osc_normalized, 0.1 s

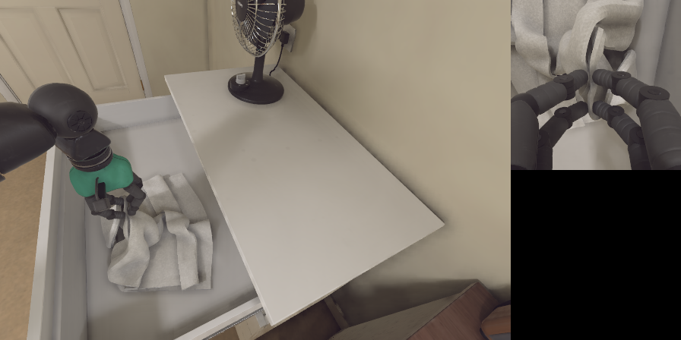R 357 -510 144, 0 0 -100, 0 100 0, 3, tips 18 -15 147, 18 5 146, -18 3 147, -18 -16 147. Camera 13 -608 602, 55 -37 -75, -43 -89 12

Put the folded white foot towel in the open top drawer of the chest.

[0.000, 0.018, 0.000, 0.023, -0.002, 0.000, 1.00, 0.000, 0.000, 0.000, 0.000, 0.000, 0.000, 0.000, 0.000, 0.000, 0.000, 0.000, 0.000]
